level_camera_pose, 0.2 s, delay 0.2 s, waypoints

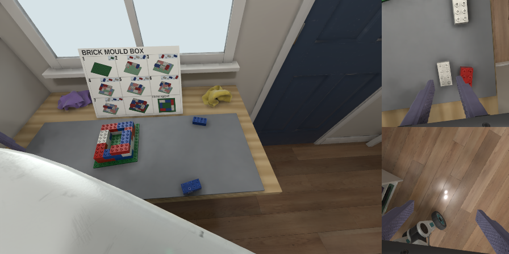R 539 411 -77, 0 100 0, 39 0 -92, 128. L -584 436 227, 1 100 0, 7 0 -100, 45. Base. Head 22 51. Camera 532, 0 78 63, 100 0 0
R635603231500600500539500408128 L354609307501600500507500400045 B500500500 E500500

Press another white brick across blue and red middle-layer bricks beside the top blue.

R635603231500600500538500408128 L355619307500600500506500400045 E499500
